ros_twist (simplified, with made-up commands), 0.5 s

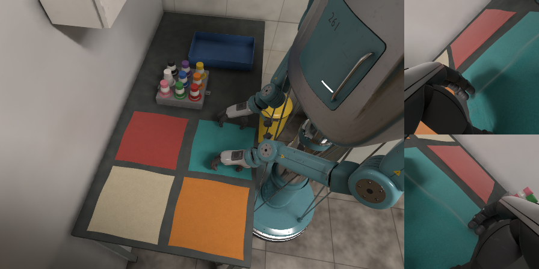R 266 -156 23, 10 -3 -99, 93 -35 10, 67, tips 15 5 124, 21 88 126, 4 87 125. L 334 21 24, 9 -4 -99, -93 35 -10, 66, tips 15 -6 124, 21 -88 125, 4 -87 125. Base. Camera 506 400 885, -11 -53 -84, -98 21 0

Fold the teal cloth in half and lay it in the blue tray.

right_twist: {linear: {x: 0.035, y: -0.013, z: -0.004}, angular: {x: 0.05, y: 0.16, z: 0.01}}
right_gripper: {position: 0.045}
right_thumb: {thumb_x: 0.001, thumb_y: 0.020, thumb_z: -0.001}
right_index: {index_x: 0.000, index_y: -0.012, index_z: -0.001}
right_middle: {middle_x: 0.000, middle_y: -0.007, middle_z: -0.001}
left_twist: {linear: {x: 0.038, y: -0.009, z: -0.002}, angular: {x: 0.06, y: 0.15, z: 0.02}}
left_gripper: {position: 0.055}
left_thumb: {thumb_x: 0.001, thumb_y: -0.008, thumb_z: 0.000}
left_index: {index_x: 0.000, index_y: 0.007, index_z: 0.000}
left_middle: {middle_x: 0.000, middle_y: 0.005, middle_z: 0.000}
cmd_vel: {linear: {x: 0.000, y: 0.000}, angular: {z: 0.000}}
